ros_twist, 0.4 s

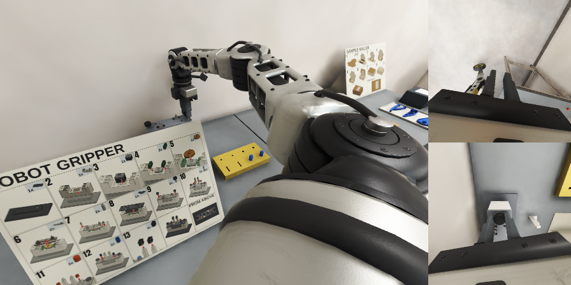R 532 -502 132, 0 0 -100, -97 25 0, 23. L 379 500 232, -1 0 -100, 92 -40 -1, 18. Base. Head -55 41. Camera 89 -69 503, 43 -61 -66, -82 -57 0

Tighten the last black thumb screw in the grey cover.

right_twist: {linear: {x: 0.000, y: 0.000, z: 0.000}, angular: {x: 0.00, y: 0.00, z: -1.29}}
right_gripper: {position: 0.000}
left_twist: {linear: {x: 0.000, y: 0.000, z: 0.000}, angular: {x: 0.00, y: 0.00, z: 0.00}}
left_gripper: {position: 0.018}
cmd_vel: {linear: {x: 0.000, y: 0.000}, angular: {z: 0.000}}
head: {pan: 0.00, tilt: 0.00}
